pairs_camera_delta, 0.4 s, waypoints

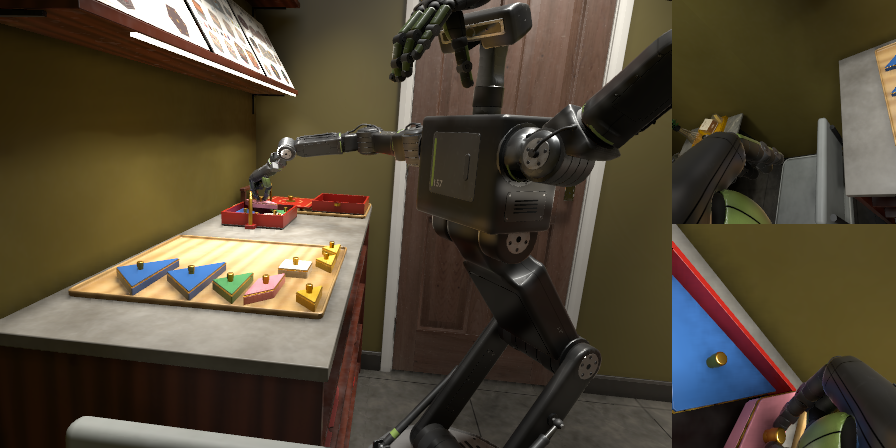R -281 -100 1601, -2 85 53, -99 -10 13, 2, tips 15 35 124, 16 58 125, 7 45 63, -10 42 56, -21 42 51. L 138 -209 603, -4 98 22, 93 -4 38, 96, tips 15 12 123, 21 -106 124, 4 -106 125, -13 -107 122, -28 -104 102. Base. Camera 1196, 4 -98 -22

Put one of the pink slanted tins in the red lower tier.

R: position x=-1 y=+11 z=+2 rotation rx=-0.1 ry=+0.1 rz=-0.5 grip=-2 thumb thumb_x=+2 thumb_y=+12 thumb_z=-4 index index_x=+2 index_y=-12 index_z=-4 ring ring_x=-1 ring_y=-1 ring_z=+1 little little_x=+1 little_y=-1 little_z=+1 | L: position x=+1 y=+0 z=+0 rotation rx=+0.1 ry=+0.0 rz=+0.0 | base forward=+0 left=+0 turn_left=+0.0
